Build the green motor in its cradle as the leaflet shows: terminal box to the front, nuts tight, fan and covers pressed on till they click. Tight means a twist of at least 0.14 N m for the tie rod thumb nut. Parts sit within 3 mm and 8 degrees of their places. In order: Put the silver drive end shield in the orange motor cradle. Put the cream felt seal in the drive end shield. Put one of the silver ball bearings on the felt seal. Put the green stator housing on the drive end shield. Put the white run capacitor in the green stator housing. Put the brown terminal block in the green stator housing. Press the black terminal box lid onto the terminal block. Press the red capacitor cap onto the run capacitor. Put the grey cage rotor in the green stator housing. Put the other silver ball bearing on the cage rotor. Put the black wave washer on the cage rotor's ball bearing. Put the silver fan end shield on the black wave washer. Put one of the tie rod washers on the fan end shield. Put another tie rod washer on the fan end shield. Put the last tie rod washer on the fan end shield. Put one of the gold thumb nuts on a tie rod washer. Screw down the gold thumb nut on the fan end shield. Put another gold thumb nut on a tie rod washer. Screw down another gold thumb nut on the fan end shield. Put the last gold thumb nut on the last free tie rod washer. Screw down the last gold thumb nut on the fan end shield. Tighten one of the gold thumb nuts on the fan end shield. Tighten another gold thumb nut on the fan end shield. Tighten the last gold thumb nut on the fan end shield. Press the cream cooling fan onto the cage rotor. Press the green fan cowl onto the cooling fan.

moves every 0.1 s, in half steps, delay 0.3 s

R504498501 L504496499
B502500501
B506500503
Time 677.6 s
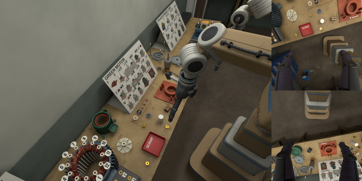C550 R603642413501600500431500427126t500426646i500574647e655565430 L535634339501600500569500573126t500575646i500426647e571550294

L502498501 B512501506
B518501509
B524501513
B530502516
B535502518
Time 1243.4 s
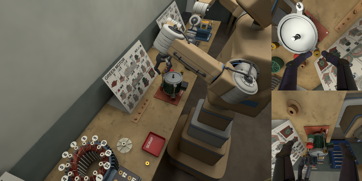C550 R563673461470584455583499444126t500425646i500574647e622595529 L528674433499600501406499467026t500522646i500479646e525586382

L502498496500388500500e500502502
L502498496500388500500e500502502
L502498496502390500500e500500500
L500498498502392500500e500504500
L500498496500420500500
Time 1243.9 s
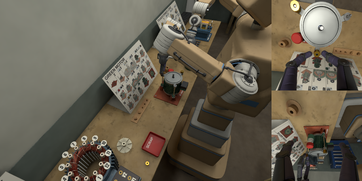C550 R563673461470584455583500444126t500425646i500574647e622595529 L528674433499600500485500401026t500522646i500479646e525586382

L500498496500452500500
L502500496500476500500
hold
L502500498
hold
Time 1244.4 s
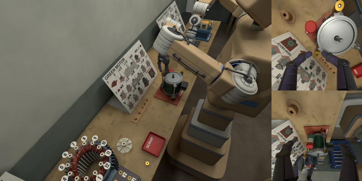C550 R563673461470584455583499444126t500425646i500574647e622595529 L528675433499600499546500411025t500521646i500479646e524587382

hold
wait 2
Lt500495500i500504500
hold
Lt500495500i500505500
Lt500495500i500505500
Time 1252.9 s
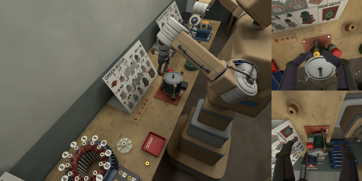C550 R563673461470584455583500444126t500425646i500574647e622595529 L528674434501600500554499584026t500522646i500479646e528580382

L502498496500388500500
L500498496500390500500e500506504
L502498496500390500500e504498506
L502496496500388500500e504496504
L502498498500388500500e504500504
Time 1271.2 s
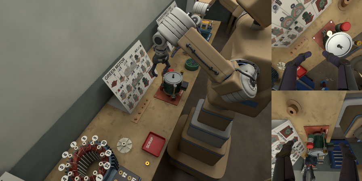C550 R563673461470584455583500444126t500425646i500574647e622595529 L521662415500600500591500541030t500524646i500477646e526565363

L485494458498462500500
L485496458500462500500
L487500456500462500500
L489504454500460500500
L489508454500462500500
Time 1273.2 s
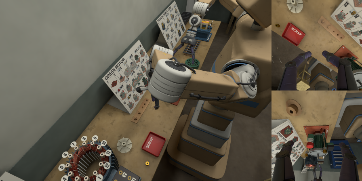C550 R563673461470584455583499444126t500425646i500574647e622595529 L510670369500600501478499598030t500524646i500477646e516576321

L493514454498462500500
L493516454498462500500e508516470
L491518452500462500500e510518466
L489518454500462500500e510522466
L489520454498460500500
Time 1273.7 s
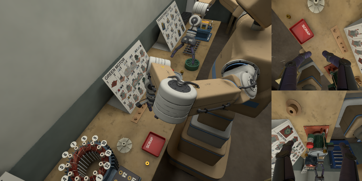C550 R563673461470584455583500444126t500425646i500574647e622595529 L507674355501600501443500582030t500524646i500477646e519583307

L487518456498462502500
L489516456500462502500
L489516454500460500500
L491518454500462500500e514536470
L489520454498462500500
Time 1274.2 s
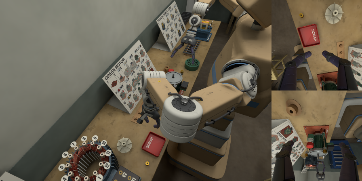C550 R563673461470584455583499444126t500425646i500574647e622595529 L503679344500600501418499557030t500524646i500477646e522590297

L491520454498462502500
L491520454498462502500
L491518454500462500500
L489518454500460500500
L489520454500462502500
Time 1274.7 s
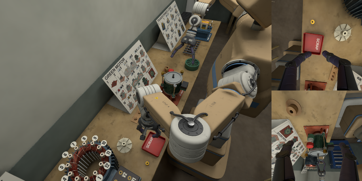C550 R563673461470584455583500444126t500425646i500574647e622595529 L500685333500600501404500529030t500524646i500477646e526597290

L491524456498468502500e514530482
L495528456498472500500e514530484
L497532454500478500500e516528486
L497536456500484502500e516524486
L497540458500484502500
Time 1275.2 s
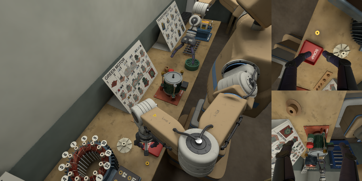C550 R563673461470584455583500444126t500425646i500574647e622595529 L497692319500600501400500495030t500524646i500477646e532606283

L499542462498486500500
L502542474498492500500
L502536488
L502520498500500502500
hold
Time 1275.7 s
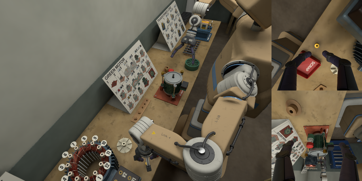C550 R563673460470584455583500444126t500425646i500574647e622596529 L496702309500600501402501482030t500524646i500477646e535610281

hold
hold
L502496500
hold
L502500500e490484508
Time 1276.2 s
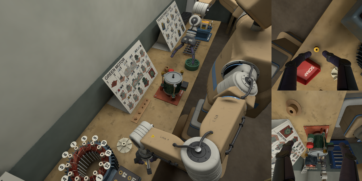C550 R563673461470584455583500444126t500425646i500574647e622596529 L496706309500600501402500482030t500524646i500477646e534611281

L502510500
L502512500
hold
hold
hold
L504496502
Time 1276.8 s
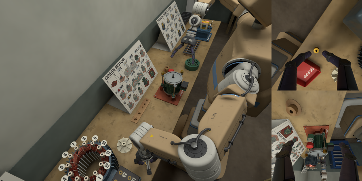C550 R563673461470584455583499444126t500425646i500574647e621595529 L496709309500600501402500482030t500524646i500477646e533609282

hold
hold
hold
hold
L504496504
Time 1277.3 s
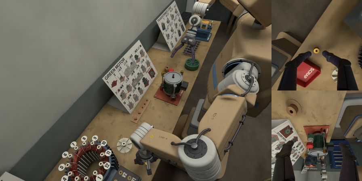C550 R563673461470584455583500444126t500425646i500574647e621595529 L496709309500600501402500482030t500524646i500477646e533609282

hold
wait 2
L502500500t500499500i500502500
L502504500t500495499i500508498
L502510500t500498499i500503499
L502512500t500494499i500508498
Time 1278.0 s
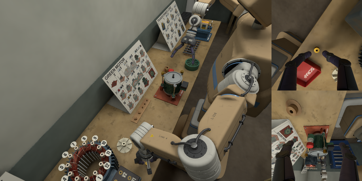C550 R563673461470584455583500444126t500425646i500574647e621595529 L496709309500600501402500482030t500524646i500477646e533609282

L502512498t500500501i500498501
Re498500500 L502510500e496508504
L504508500e498510502
L504506500
hold
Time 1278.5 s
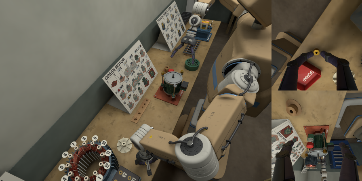C550 R563673461470584455583500444126t500425646i500574647e621595529 L496712309500600501402500482021t500520646i500482646e532610283

hold
Lt500501500i500499500
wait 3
L504498498
hold
hold
Lt500501500
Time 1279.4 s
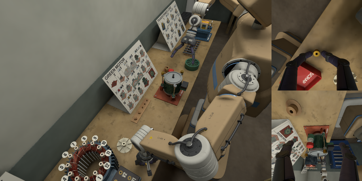C550 R563673461470584455583500444126t500425646i500574647e621595529 L496714309500600501402500482024t500521646i500480646e532611283

hold
hold
L504496498
Lt500501501
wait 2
Lt500500501
Lt500499500
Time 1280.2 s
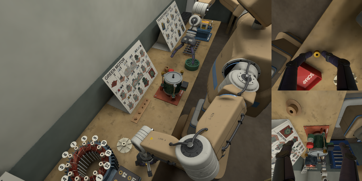C550 R563673460470584455583500444126t500425646i500574647e621595529 L496714308500600501402500482025t500521646i500480646e532611283

Lt500500499
Lt500500499
Lt500495500i500504501
Lt500496500i500504500
Lt500495500i500505500
Lt500495500i500505500
Lt500495500i500505500
Lt500499499i500503499
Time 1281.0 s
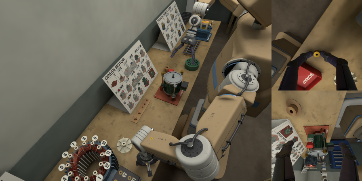C550 R563673461470584455583500444126t500425646i500574647e621595529 L496714308500600501402500482018t500517646i500482647e532611283

Lt500496498i500508497
Li500507497
Lt500496499i500505498
hold
hold
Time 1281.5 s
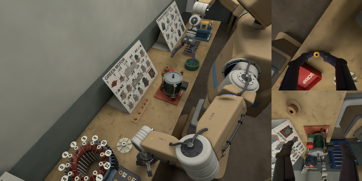C550 R563673460470584455583500444126t500425646i500574647e621595529 L496714308500600501402500482014t500515646i500485646e532611283

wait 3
L502486500
L502472500
L502456504
L504446508500498500500
L506444520500492500500
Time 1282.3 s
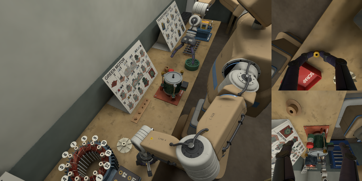C550 R563673461470584455583499444126t500425646i500574647e621595529 L496711308500600501402500482014t500515646i500485647e533611282

L508446530500486500500
L507450538500484500500i500506498
L507452542500482498500t500495498i500507498
L505454542500482498500i500508497
L507454542500484498500t500494498i500509497
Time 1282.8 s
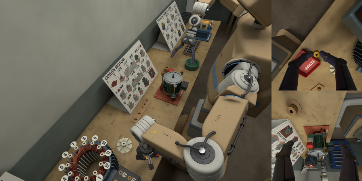C550 R563673461470584455583500444126t500425646i500574647e621595529 L497698314499600501403499474014t500515646i500485647e535609281

L509454542500484500500t500495498i500507497
L509456542500482500500t500496499i500506498
L511460544500480498500i500507498e476472524
L515462548500476498500t500497499i500505499e474466526
L519466548500474500500e476470528
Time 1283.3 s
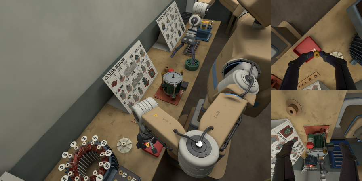C550 R563673461470584455583500444126t500425646i500574647e621595529 L498687324499600501409499459013t500515646i500485646e530605284

L525472548500472500500t500496498i500506498e478476526
L527472552502470500500t500495498i500508497e478474530
L525472552502470498500t500494498i500509497e478466534
L525472554500470498500e475464538
L525472552500472500500e477462540
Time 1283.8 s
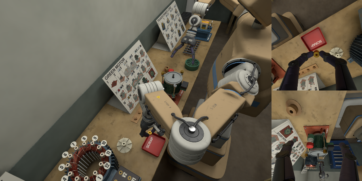C550 R563673461470584455583499444126t500425646i500574647e621595529 L502680335499600500419499441014t500515646i500485647e526599289

L525472554500472500500e481458542
L525472552502470498500i500509497e485460544
L525472550502470498500
L525470550502470500500
L525474548500472500500
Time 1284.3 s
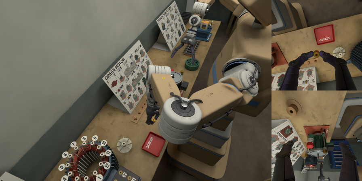C550 R563673461470584455583499444126t500425646i500574647e621595529 L508674349499600500437499422013t500514646i500485647e521590299

L523474552500472498500
L525478552502470498500
L527480550502470500500
L533486550500470500500
L535490552500470500500
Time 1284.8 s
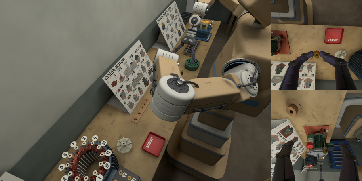C550 R563673461470584455583499444126t500425646i500574647e621595529 L515667363499600500462500407013t500514646i500485647e516581313

L537496551502470498500e493482558
L539496549502470498500
L539496547502470500500
L537494547500470500500
L535492550500470500500
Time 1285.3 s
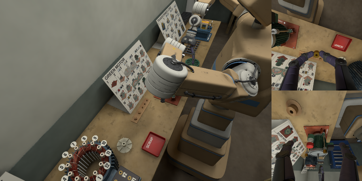C550 R563673461470584455583500444126t500425646i500574647e621595529 L523665377499600500489500401013t500514646i500485647e515576327

L535492548502470500500
L535496548502470500500
L535498546502470500500
L535496548502470498500
L535496548502470498500
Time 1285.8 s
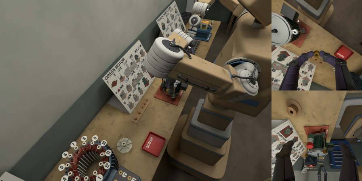C550 R563673461470584455583500444126t500425646i500574647e621595529 L532664389499600500515500401013t500514646i500485647e515573343

L535500546500470500500t500495498i500508497e515496558
L533504544500474500500t500496499i500507498
L527510538502484500500
L520518530502494500500
L514520520t500496499i500505498
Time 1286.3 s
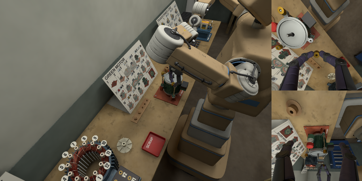C550 R563673461470584455583500444126t500425646i500574647e621595529 L541665402499600499541499409013t500515646i500485647e518572358

L510516514
L506508506e496516512
hold
hold
hold
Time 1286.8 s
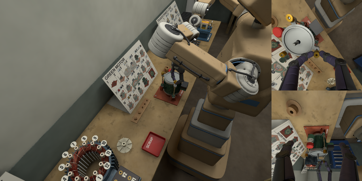C550 R563673461470584455583500444126t500425646i500574647e621595529 L544669408499600499543500410013t500515646i500485647e519576366

hold
hold
hold
L500498496
L500498494
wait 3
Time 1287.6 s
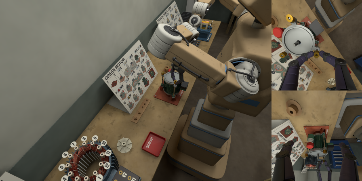C550 R563673461470584455583499444126t500425646i500574647e621595529 L544669407499600500543500410013t500515646i500485647e518577365

L502502496
L504504494
L504506494
L502504496
L502502496
L502500496
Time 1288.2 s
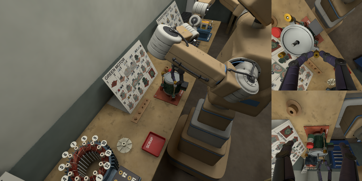C550 R563673461470584455583499444126t500425646i500574647e621595529 L544670407499600500543500410013t500515646i500485647e518577365

hold
L502498498
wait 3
L502498500
hold
L502498500
hold
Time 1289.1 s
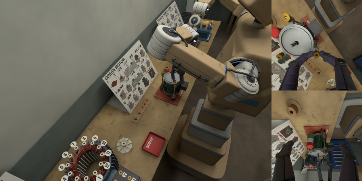C550 R563673461470584455583499444126t500425646i500574647e621595529 L544671407499600500543500410013t500515646i500485647e518578366

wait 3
L500500498
hold
hold
L502500496
hold
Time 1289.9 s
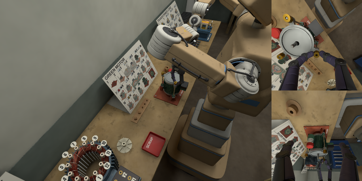C550 R563673461470584455583500444126t500425646i500574647e621595529 L544671407499600500543500410013t500515646i500485647e518578366

L500500498
L500500498
hold
L500500496i500504499
L500502496
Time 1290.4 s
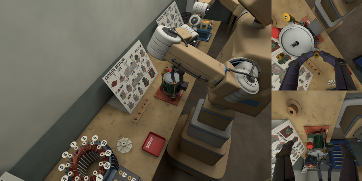C550 R563673461470584455583500444126t500425646i500574647e621595529 L544672407499600500543500410011t500514646i500486646e518578366

Lt500498499
hold
L500502496i500503499
Lt500497499i500504499
Li500505499
Lt500496499i500506499
Li500506498
Lt500496498
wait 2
Lt500497499i500504499
Lt500499500i500501500
Lt500502500i500499500
Lt500504500i500497500
Lt500505500i500495500
Lt500509501i500491501
Li500490501
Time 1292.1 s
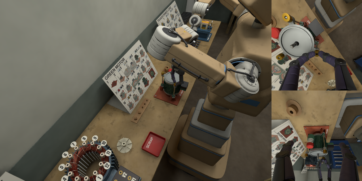C550 R563673461470584455583500444126t500425646i500574647e621595529 L544672407499600500543500410008t500513645i500488645e518579366

Li500493501
Lt500501500i500498500
Li500501500
hold
hold
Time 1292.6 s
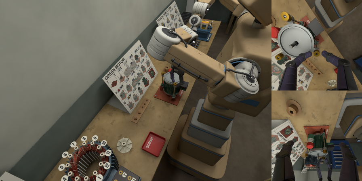C550 R563673461470584455583500444126t500425646i500574647e621595529 L544673407499600500543500410027t500522646i500478646e518579366

L500500496
L498502494
L500504496
L500504496
L502504498
L502502496
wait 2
